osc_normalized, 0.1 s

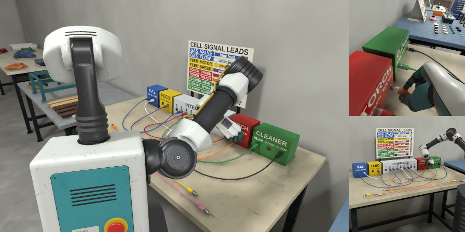R 404 -561 57, 22 -45 -87, -89 -45 0, 1, tips 16 36 124, 16 59 125, 7 45 62, -10 43 56, -22 42 51. Base. Camera -412 -78 587, 89 -20 -42, -22 -98 1

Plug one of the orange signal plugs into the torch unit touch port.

[-0.001, 0.003, 0.000, 0.000, 0.000, 0.000, 1.00, -0.005, -0.040, 0.019, -0.009, 0.040, 0.021, 0.000, 0.000, 0.000, 0.000, 0.000, 0.000, 0.000, 0.000, 0.000, 0.000, 0.000, 0.000]
